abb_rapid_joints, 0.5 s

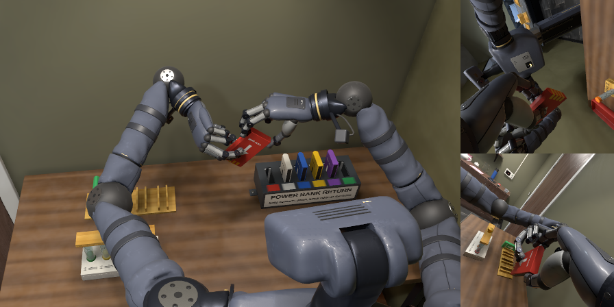R joints 75 9 -44 86 96 -69 -24, 501 128 341, 0 50 -86, -4 86 50, 53, tips 15 11 125, 24 80 126, 6 79 126, -10 40 66, -21 39 60. L joints 73 39 -45 70 143 -115 -153, 502 172 298, 2 -94 -34, 99 -2 11, 10, tips 17 -36 123, 24 -61 125, 6 -60 125, -10 -43 56, -22 -42 51. Torso joints 679. Camera -240 132 1039, 70 5 -72, 11 -99 4
T_ROB_R: MoveAbsJ [75.4,9.2,-43.8,86.3,95.7,-68.9,-24.4], vmax, fine, tool0;
T_ROB_R: g_MoveTo 53.1;
T_ROB_R: Set_thumb [15.0,11.2,124.8];
T_ROB_R: Set_index [24.0,79.9,125.7];
T_ROB_R: Set_middle [5.9,78.6,125.6];
T_ROB_R: Set_ring [-10.3,40.1,66.1];
T_ROB_R: Set_little [-21.3,38.8,59.8];
T_ROB_L: MoveAbsJ [72.9,39.4,-45.2,70.0,142.8,-115.2,-152.9], vmax, fine, tool0;
T_ROB_L: g_MoveTo 9.7;
T_ROB_L: Set_thumb [17.1,-35.5,123.2];
T_ROB_L: Set_index [23.9,-60.8,124.9];
T_ROB_L: Set_middle [5.7,-59.6,124.8];
T_ROB_L: Set_ring [-9.7,-43.3,55.6];
T_ROB_L: Set_little [-22.0,-42.0,50.8];
Set_torso [679.2];

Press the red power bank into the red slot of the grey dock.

T_ROB_R: MoveAbsJ [75.4,9.2,-43.8,86.4,95.7,-68.9,-24.3], vmax, fine, tool0;
T_ROB_R: g_MoveTo 32.9;
T_ROB_R: Set_thumb [18.2,52.1,113.3];
T_ROB_R: Set_index [22.1,59.3,121.3];
T_ROB_R: Set_middle [5.7,57.6,118.8];
T_ROB_R: Set_ring [-10.2,40.0,60.6];
T_ROB_R: Set_little [-20.2,39.9,55.2];
T_ROB_L: MoveAbsJ [73.7,40.2,-46.5,70.1,143.8,-114.9,-153.4], vmax, fine, tool0;
T_ROB_L: g_MoveTo 12.9;
T_ROB_L: Set_thumb [17.1,-32.7,123.3];
T_ROB_L: Set_index [24.0,-62.8,124.9];
T_ROB_L: Set_middle [6.2,-61.6,124.8];
T_ROB_L: Set_ring [-9.8,-43.5,55.5];
T_ROB_L: Set_little [-21.4,-41.2,51.7];
